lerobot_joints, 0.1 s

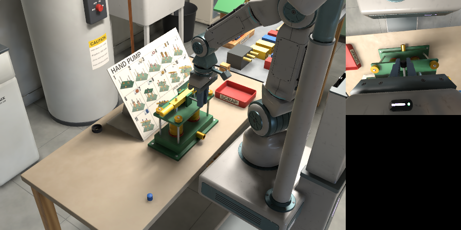R joints 24 -13 24 144 7 48 173, 306 15 184, 0 0 -100, -5 100 0, 16. Torso joints 505. Base. Camera -292 920 965, 49 -62 -61, -78 -63 0
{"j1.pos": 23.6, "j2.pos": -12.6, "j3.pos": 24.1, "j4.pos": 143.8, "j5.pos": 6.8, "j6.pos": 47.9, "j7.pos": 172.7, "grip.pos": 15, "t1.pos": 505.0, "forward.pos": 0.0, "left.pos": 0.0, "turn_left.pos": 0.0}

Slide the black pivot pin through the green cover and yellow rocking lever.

{"j1.pos": 26.5, "j2.pos": -12.2, "j3.pos": 26.7, "j4.pos": 143.2, "j5.pos": 7.2, "j6.pos": 48.1, "j7.pos": 172.2, "grip.pos": 0, "t1.pos": 505.0, "forward.pos": 0.0, "left.pos": 0.0, "turn_left.pos": 0.0}
